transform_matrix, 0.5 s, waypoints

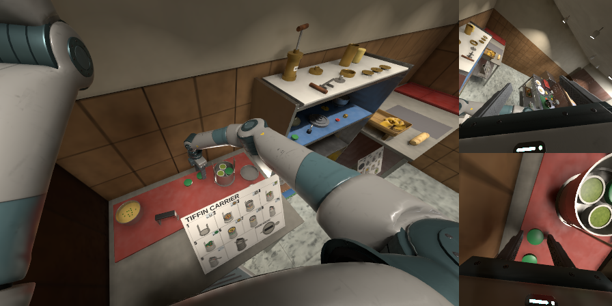R 685 11 38, 0 0 -100, -91 -41 0, 64. L 342 -86 990, -23 -94 -24, -63 -5 77, 128. Head -15 48. Camera 134 -20 807, 64 -17 -75, -26 -97 0
right matrix: 0.412 -0.911 -0.001 0.685 -0.911 -0.412 -0.001 0.011 0.001 0.001 -1.000 0.038; gripper: 0.064
left matrix: 0.740 -0.631 -0.232 0.342 -0.334 -0.045 -0.941 -0.086 0.583 0.775 -0.244 0.990; gripper: 0.128
head: -0.261 0.836

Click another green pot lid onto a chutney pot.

right matrix: 0.419 -0.908 -0.002 0.685 -0.908 -0.419 -0.001 0.010 0.000 0.002 -1.000 0.020
left matrix: 0.740 -0.631 -0.232 0.342 -0.335 -0.046 -0.941 -0.086 0.583 0.775 -0.245 0.990
